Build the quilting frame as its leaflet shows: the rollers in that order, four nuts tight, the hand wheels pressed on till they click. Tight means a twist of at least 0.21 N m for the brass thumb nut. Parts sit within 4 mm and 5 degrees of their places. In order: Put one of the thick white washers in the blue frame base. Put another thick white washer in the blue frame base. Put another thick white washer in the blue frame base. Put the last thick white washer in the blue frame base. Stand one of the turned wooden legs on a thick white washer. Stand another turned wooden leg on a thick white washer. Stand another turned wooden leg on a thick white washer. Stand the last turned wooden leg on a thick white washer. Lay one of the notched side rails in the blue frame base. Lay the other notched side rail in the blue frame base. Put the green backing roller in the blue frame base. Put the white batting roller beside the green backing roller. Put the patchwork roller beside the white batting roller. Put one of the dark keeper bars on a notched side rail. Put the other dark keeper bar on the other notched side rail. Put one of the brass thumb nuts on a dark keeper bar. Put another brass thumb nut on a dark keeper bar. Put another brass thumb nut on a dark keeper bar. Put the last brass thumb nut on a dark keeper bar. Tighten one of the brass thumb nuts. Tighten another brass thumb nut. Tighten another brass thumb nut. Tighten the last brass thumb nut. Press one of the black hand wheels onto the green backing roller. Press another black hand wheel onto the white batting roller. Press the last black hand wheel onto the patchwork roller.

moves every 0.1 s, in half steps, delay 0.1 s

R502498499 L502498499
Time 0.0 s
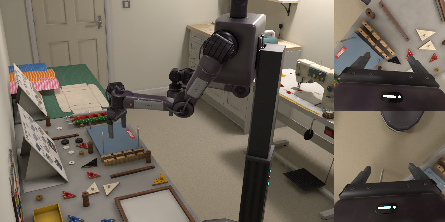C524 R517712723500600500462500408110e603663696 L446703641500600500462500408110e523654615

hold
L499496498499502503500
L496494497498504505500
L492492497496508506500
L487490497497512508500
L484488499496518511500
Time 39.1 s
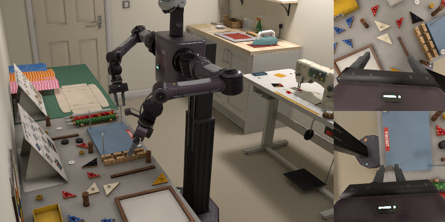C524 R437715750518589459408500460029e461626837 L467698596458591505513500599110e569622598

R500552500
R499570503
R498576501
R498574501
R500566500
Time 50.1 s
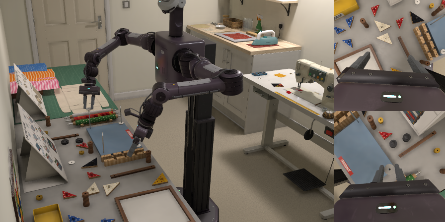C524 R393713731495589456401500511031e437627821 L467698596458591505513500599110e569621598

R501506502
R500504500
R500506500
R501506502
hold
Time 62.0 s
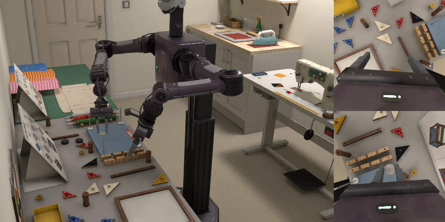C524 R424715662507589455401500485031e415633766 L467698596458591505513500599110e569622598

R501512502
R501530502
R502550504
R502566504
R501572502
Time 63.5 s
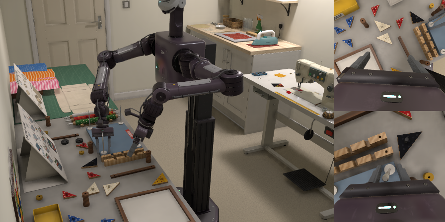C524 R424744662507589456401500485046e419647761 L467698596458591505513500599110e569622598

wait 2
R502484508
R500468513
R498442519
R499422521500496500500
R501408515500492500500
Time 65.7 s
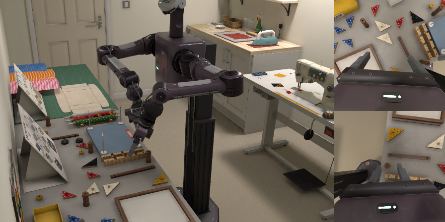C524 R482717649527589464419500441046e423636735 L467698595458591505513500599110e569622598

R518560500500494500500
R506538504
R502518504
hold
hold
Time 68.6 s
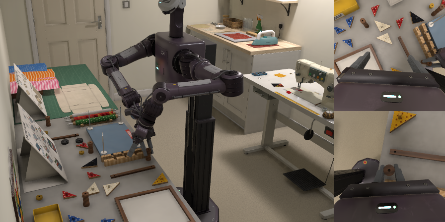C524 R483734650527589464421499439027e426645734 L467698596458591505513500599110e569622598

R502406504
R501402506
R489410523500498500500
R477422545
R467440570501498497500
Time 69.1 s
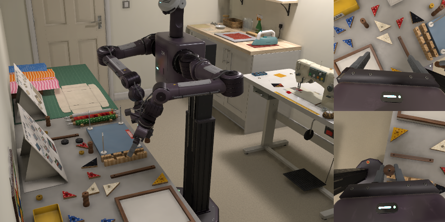C524 R480710654527589464421499438027e420632740 L467698595458591505513500599110e569622598

R460460586
R458476592500498500500
R460490591
R463496583502498499500
R466498572502498499500
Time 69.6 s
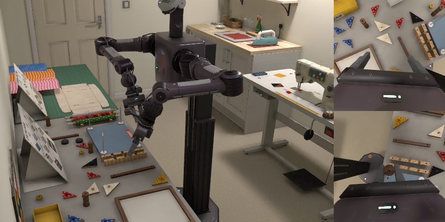C524 R469703678529589464422500437027e415627767 L467698596458591505513500599110e569622598

R475500553
R485502537
R491500522
R494498514
hold
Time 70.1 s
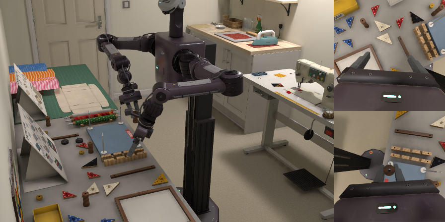C524 R464703687529589465422500437027e416627779 L467698596458591505513500599110e569622598

hold
hold
R508502494
R514504484e497498470
R518506478
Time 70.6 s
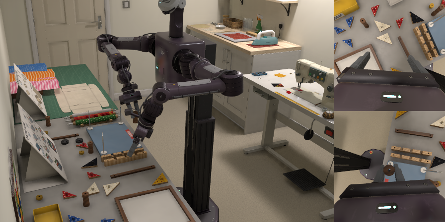C524 R466704685529589465422500437027e415626776 L467698596458591505513500599110e569622598

R517508480498500501500
R511508490
R504506500
R503506505
R500506504
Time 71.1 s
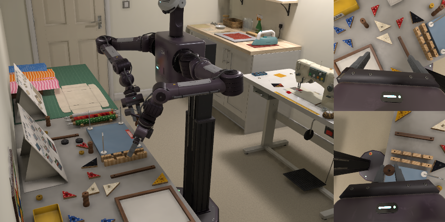C524 R468706682529589465422500437027e415628772 L467698596458591505513500599110e569622598

R501506502
R501506502
R501506502
R501506502
hold
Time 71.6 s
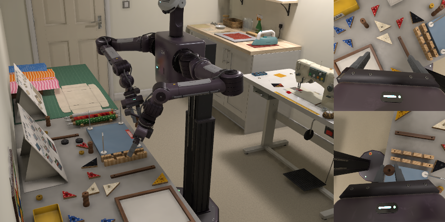C524 R468708682529589465422500437027e415629772 L467698596458591505513500599110e569622598

R500500504
hold
hold
R501512502
R501528502
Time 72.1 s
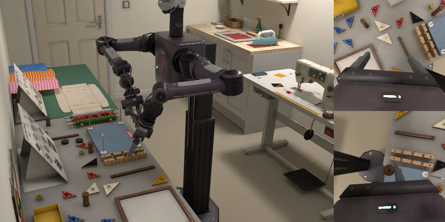C524 R468710682529589465422500437027e415630772 L467698596458591505513500599110e569622598

R501546502
R501560502
R500570504
R502570504
R501564502
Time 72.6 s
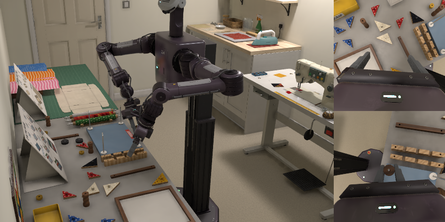C524 R468727682529589465423500437027e417640770 L467698596458591505513500599110e569622598

R501554502
R501536502
R501518502500500500516
R501506502
hold
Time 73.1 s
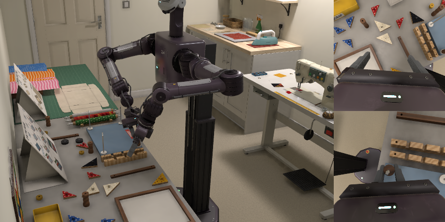C524 R468736682529589465423500437027e418645769 L467698596458591505513500599110e569622598

hold
hold
hold
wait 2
R497488508
R495472512
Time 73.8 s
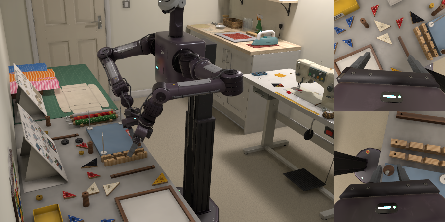C524 R468735682529589465423500437043e418644770 L467698596458591505513500599110e569622598

R493446512
R489426514e490450520
R481416511
R469420504
R443442492500506500500
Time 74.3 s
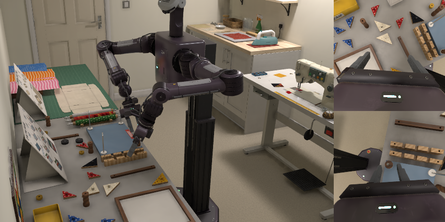C524 R463717685529589465422500437043e416632776 L467698596458591505513500599110e569622598

R416464483500516500500
R403480479500536500500
R402490477500554500500
R404494478500562500500
R409498482500568500500
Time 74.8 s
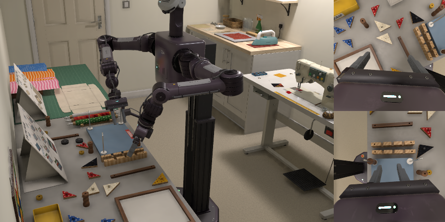C524 R439710679516589458406500465043e416629780 L467698596458591505513500599110e569622598

R410504484498570501500
R410512484499568503500e498510483
R412520483501562502500e497512470
R416532483500554500500e498520468
R433548486498534501500e500524469
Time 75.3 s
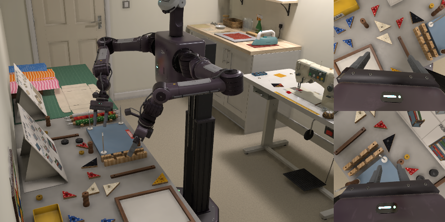C524 R413714674488589457404500527043e416633776 L467698596458591505513500599110e569622598

R452560492499514503500
R474550497
R493534499
R500514500
R503504501
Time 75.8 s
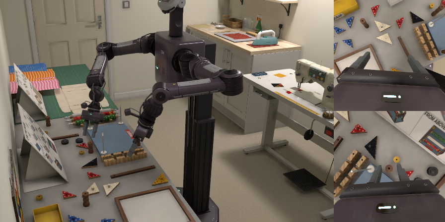C524 R403726672482589458408500538043e416638772 L467698596458591505513500599110e569621598

hold
hold
R501508502
R503520501
R505534502
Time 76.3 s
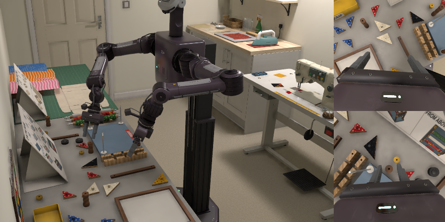C524 R404728671482589458407500538043e417639771 L467698596458591505513500599110e569621598

R505544502499500498500
R504546503
R503540501500500500500
R501530502
R501516502
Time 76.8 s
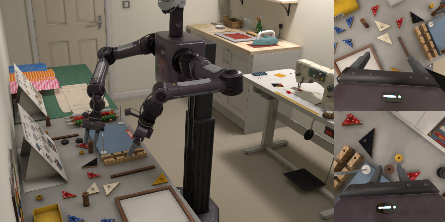C524 R404740671483589458407500538043e418645769 L467698596458591505513500599110e569621598

R502506504
hold
hold
R501498502500500500460
R501500502500500500460
R501500502500500500460
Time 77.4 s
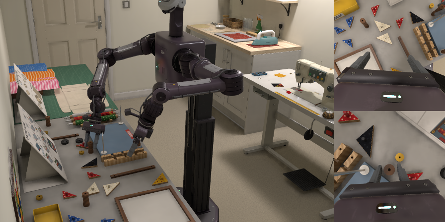C524 R404741671483589458407500538042e418646768 L467698596458591505513500599110e569621598

R501500502500500500464
hold
hold
R502498504
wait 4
R501488502
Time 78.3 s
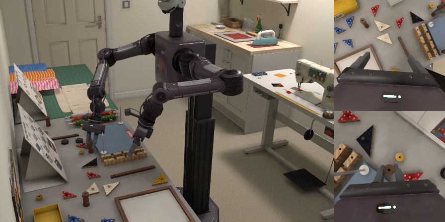C524 R404741671483589458407500538027e418646768 L467698596458591505513500599110e569621598

R501472502
R505450502
R513432503500498500500
R530422501500490500500
R544420499500480500500
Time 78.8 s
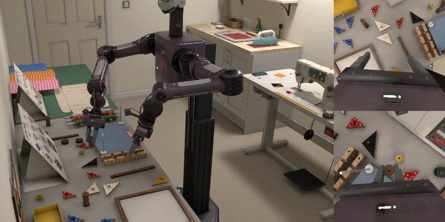C524 R406729671484589458407500536027e417639772 L467698596458591505513500599110e569621598

R550424498500474500500
R550428498500472500500
R546436498500476500500
R541444498500482500500e497470495
R530458498500490500500e498476492
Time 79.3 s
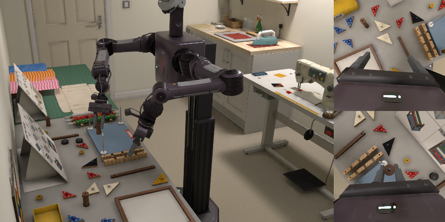C524 R419709670493589455401500514027e415630774 L467698596458591505513500599110e569621598

R521470498500496500500e498484492
R515480499e497488495
R507488501e498494496
R504494503500498500500
hold
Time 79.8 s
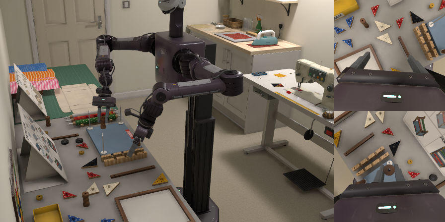C524 R423703669495589455401500511027e415627773 L467698596458591505513500599110e569622598

hold
hold
hold
R499500489
R499504476
R500506473
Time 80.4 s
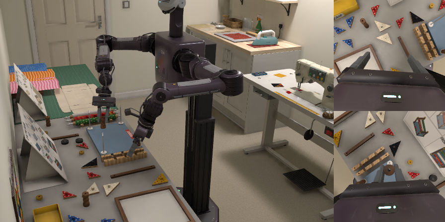C524 R423704667495589455401500510027e415627770 L467698596458591505513500599110e569622598

R500508478
R501508488
R502506499
R501506502
R499506503
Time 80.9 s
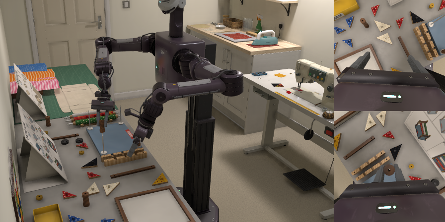C524 R423706663495589455401500510027e415629766 L467698596458591505513500599110e569622598

R501506502
R503506501
R503506501
R502504504
hold
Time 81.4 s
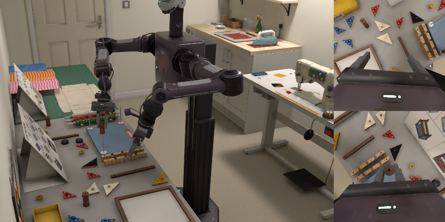C524 R423708662495589455401500510027e415630766 L467698596458591505513500599110e569622598

R502500504499500498500
hold
hold
R501512502
R501528502
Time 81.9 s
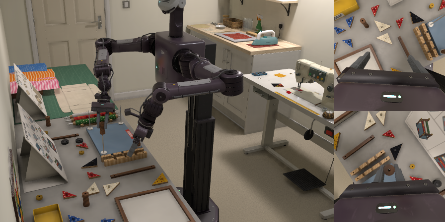C524 R423709662496589455401500510027e415631766 L467698596458591505513500599110e569622598

R501546502
R501562502
R504576503
R502570504
R504564503
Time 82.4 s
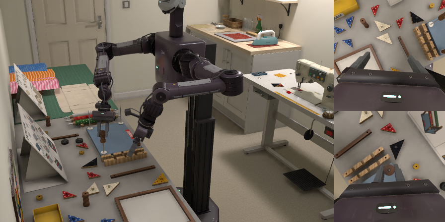C524 R423724662496589455401501510027e416639764 L467698596458591505513500599110e569622598

R504554503
R501534502
R501518502500500500516
R501508502
hold
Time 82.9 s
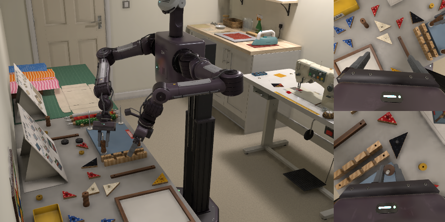C524 R423735662496589455401500510027e418644763 L467698596458591505513500599110e569622598

hold
hold
hold
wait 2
R502486508
R502470513
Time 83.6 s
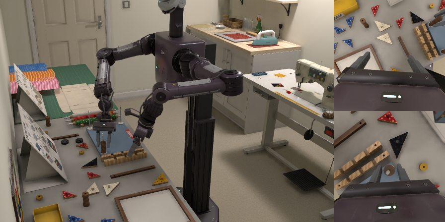C524 R423735663496589455401500510043e417643764 L467698596458591505513500599110e569622598

R501446515500502500500
R499426521500504500500
R490418525500510500500e492454524
R477422527500516500500
R454446543500520500500
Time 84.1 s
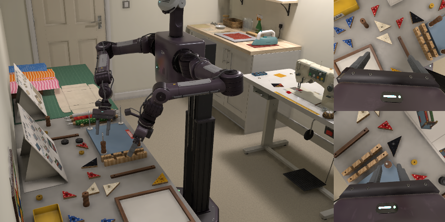C524 R421716668492589455402500518043e415633771 L467698596458591505513500599110e569622598

R432472558500522500500
R423484566500524500500
R424488568500526500500
R425492566500528500500
R425492561500528500500
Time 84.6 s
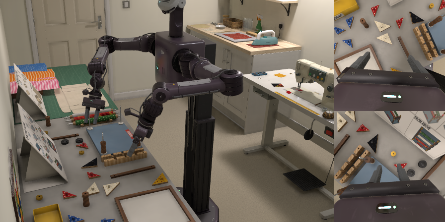C524 R400711685482589458409501541043e418630787 L467698596458591505513500599110e569622598

R427494560500528500500
R428498562501530502500
R426500563501530502500e508492525
R425498561500530500500
R425498561500532500500
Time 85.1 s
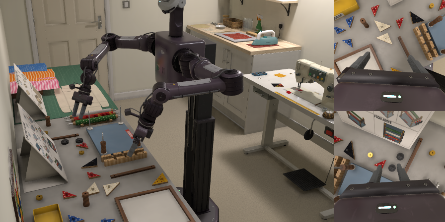C524 R379710702471589465424500565043e420629796 L467698596458591505513500599110e569621598

R429502564500532500500
R429502564500532500500
R428504567500530500500
R429504568501530502500
R429506568501530502500
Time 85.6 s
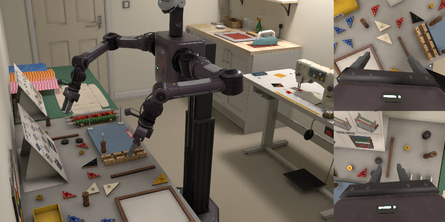C524 R358711720462589476447500585043e422629799 L467698596458591505513500599110e569621598

R426506567500528500500
R426508567500528500500
R427510565501526502500
R428512562501524502500e489502472
R430518561500524500500
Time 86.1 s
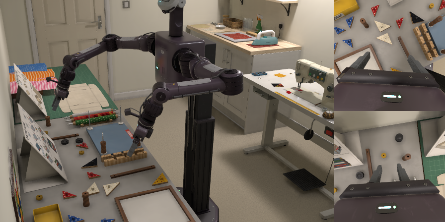C524 R337715738457589487471500596043e421631796 L467698596458591505513500599110e569621598

R433526559500522500500
R442540555501518502500
R453546545501514502500
R473540527501508502500
R492528511
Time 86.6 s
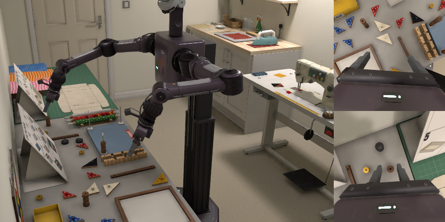C524 R322725751455589494486500599043e418637785 L467698596458591505513500599110e570621598

R502514504
hold
R504500500
hold
hold
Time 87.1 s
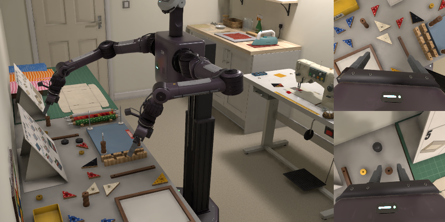C524 R322727751455589494486500599043e418638784 L467698596458591505513500599110e570621598

R503498501
hold
R504496500
hold
R503498501
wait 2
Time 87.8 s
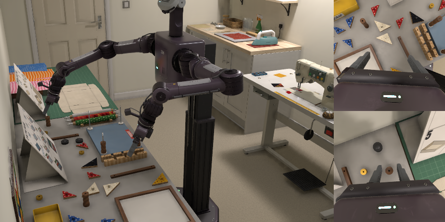C524 R322727751455589494486500599043e418638784 L467698596458591505513500599110e570621598

R504508500
R507518501
R509534500497502499500
R509544500
R507546501500500500500
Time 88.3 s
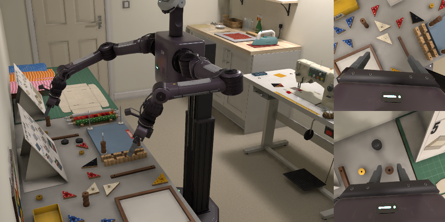C524 R324734750456589494487501599043e418642782 L467698596458591505513500599110e570621598

R504542503
R504530500
R503514501
R504504503
hold
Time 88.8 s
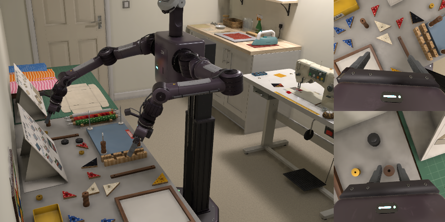C524 R324742750455589494487500599043e419646778 L467698596458591505513500599110e570621598

hold
R503498501500500500460
R503498501500500500460
R503498501500500500460
R504498503
hold
